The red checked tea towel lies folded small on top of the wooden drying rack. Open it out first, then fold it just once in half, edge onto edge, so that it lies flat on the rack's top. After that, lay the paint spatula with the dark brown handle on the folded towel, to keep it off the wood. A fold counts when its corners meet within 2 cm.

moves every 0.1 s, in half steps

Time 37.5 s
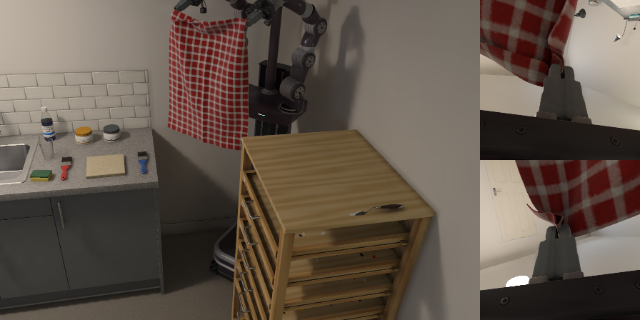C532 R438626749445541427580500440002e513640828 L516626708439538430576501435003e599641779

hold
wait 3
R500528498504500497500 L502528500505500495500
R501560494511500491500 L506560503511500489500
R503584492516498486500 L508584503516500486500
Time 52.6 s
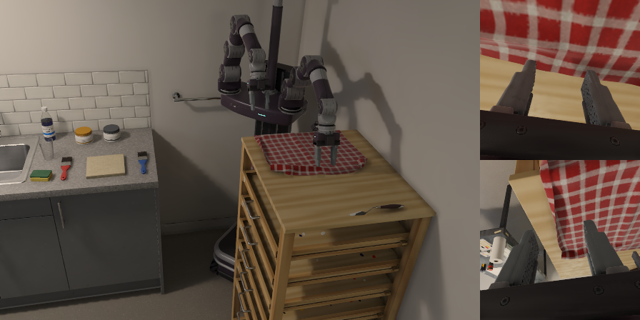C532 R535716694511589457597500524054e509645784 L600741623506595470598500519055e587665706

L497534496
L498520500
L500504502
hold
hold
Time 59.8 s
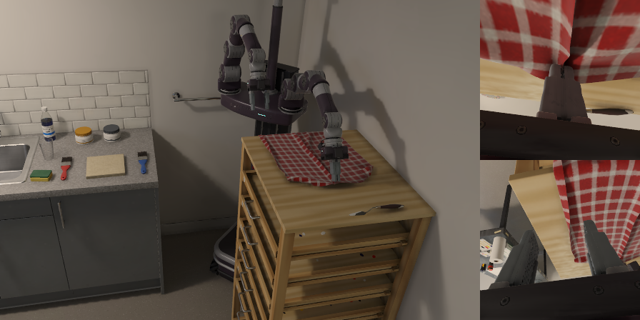C532 R535716694511589457597500524054e509645784 L607743598510583445598500518002e590679697

L518496440476502497500
L517500448480500497500
L511504459484500496500
L508508467486500496500
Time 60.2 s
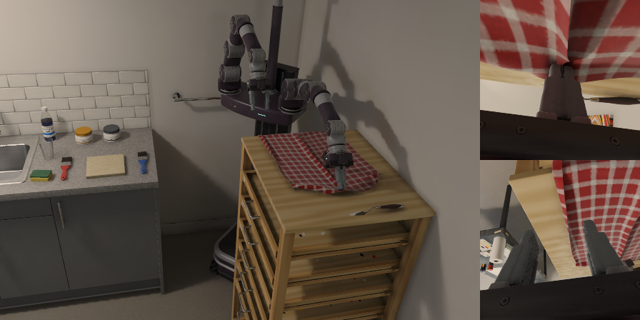C532 R535716694511589457597500524054e509645784 L611743587511575435599500517002e592690692

L505512474488500498500
L504512488
hold
L500506502500500500500
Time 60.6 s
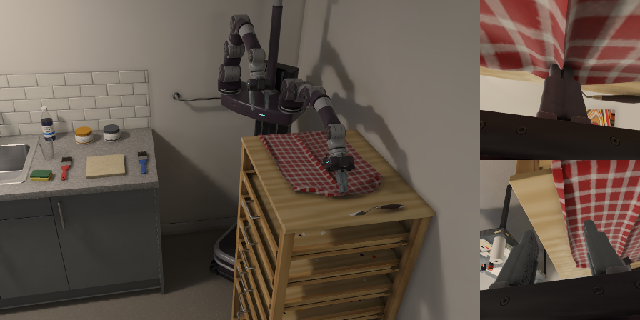C532 R535716694511589457597500524054e509645783 L612744583512571430599500517002e592695691

hold
hold
hold
hold
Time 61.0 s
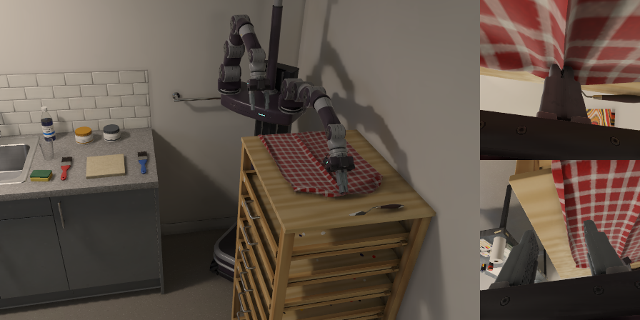C532 R535716694511589457597500524054e509646783 L612744582512570430599500517002e592695691

hold
hold
hold
hold
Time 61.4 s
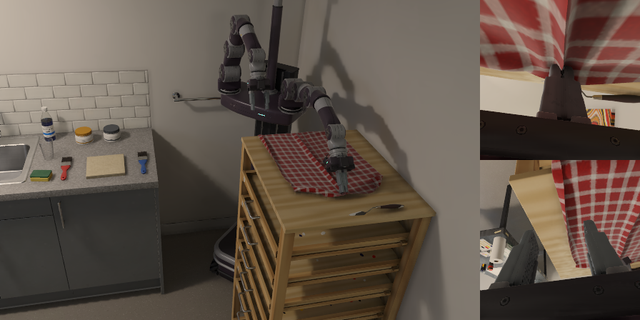C532 R535716694511589457597500524054e509646783 L612744582512570430599500517002e592695691

hold
hold
hold
hold
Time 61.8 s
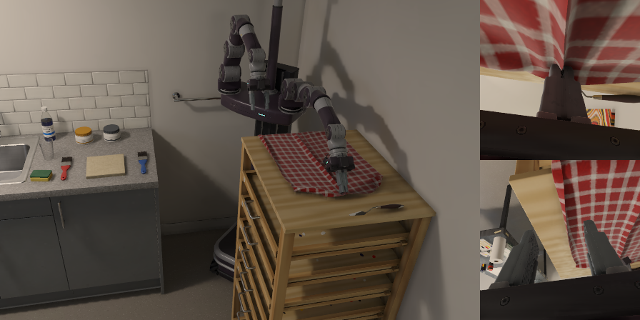C532 R535716694511589457597500524054e509646783 L612744582512570430599500517002e592695691

hold
hold
hold
L499498504500500500500
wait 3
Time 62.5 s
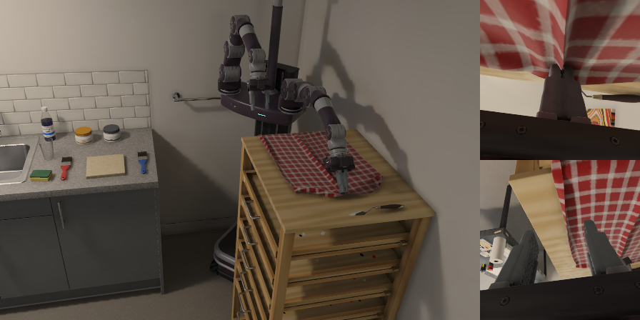C532 R535716694511590457597500524054e509646783 L612744582512570430599500517002e592694691

hold
L499496504
hold
hold
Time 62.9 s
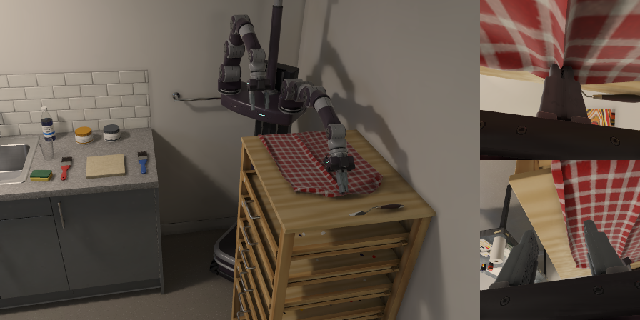C532 R535716694511589457597500524054e509645784 L612744582512571430599500517002e592695691

hold
L499496506498500500519
hold
L499496506500500500500
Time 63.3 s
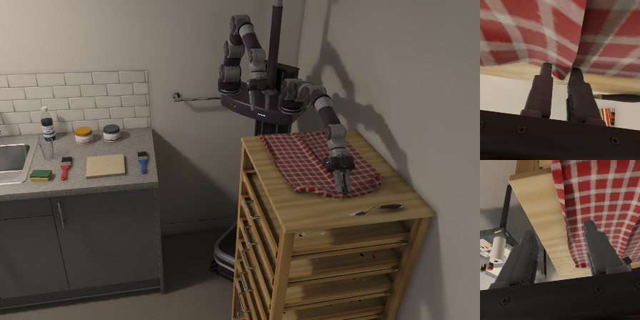C532 R535716694511589457597500524054e509645784 L612744582512570430599500517021e592694691

hold
L497498504500500500520
hold
L499496504500500500521
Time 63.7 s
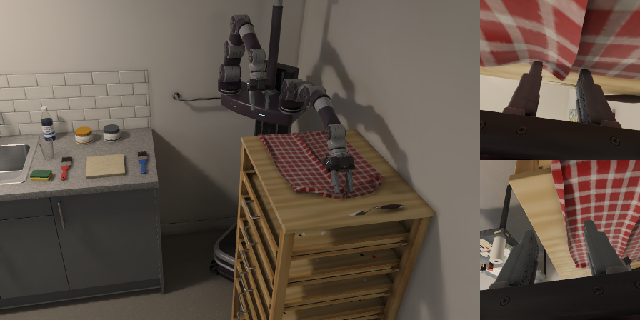C532 R535716694511589457597500524054e509645784 L612744582512570430599500517056e592694691

hold
hold
hold
hold
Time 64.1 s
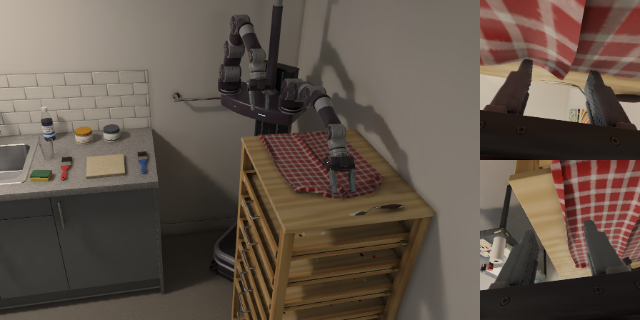C532 R535716694511589457597500524054e509645784 L612744582512571430599500517062e593694691

hold
hold
hold
L496482514504500501500
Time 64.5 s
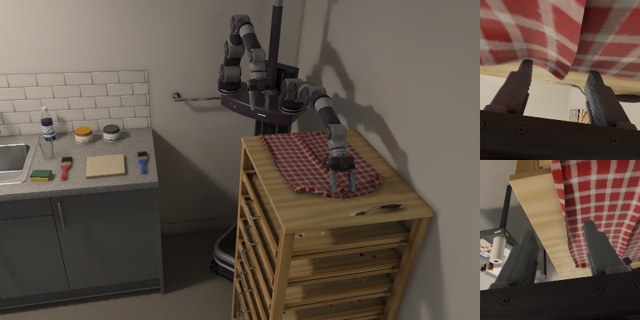C532 R535716694511589457597500524054e509645784 L612744582512571431599500517062e593695691

L497466526508500501500
L499454540508498501500
L503454555510498503500
L508460576510498503500
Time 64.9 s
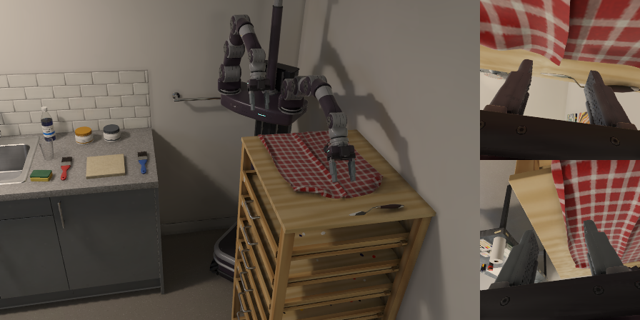C532 R535716694511590457597500524054e509645784 L612735591511575435598501518062e592683695

L514470595510496501500
L517478603512494502500
L517480603512496504497
L515482603512496504500
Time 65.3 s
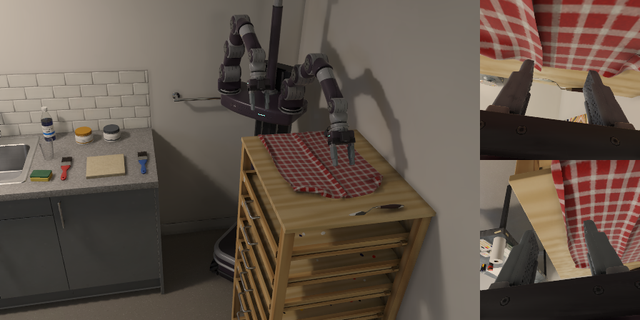C532 R535716694511590457597500524054e509645784 L615731610512579440598501521059e593664709

L515484603514494502500
L515484603514496502500
L517482603512496504500
L517482603512494504500
